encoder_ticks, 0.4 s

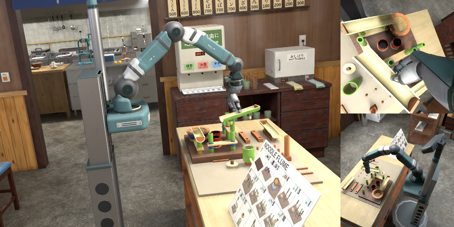R joints -8 41 87 52 -103, 607 36 223, 21 -56 -80, -27 75 -60, 0, tips 15 40 125, 23 55 126, 5 52 126. Torso joints 751. Base. Camera 108 -1681 736, 8 96 -27, 99 -11 -8
1962,2512,3040,2635,880,0,15,40,125,23,55,126,5,52,126,751,0,0,2048

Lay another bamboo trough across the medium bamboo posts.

1983,2394,3190,2606,1045,0,17,60,117,22,45,121,5,40,119,751,0,0,2048
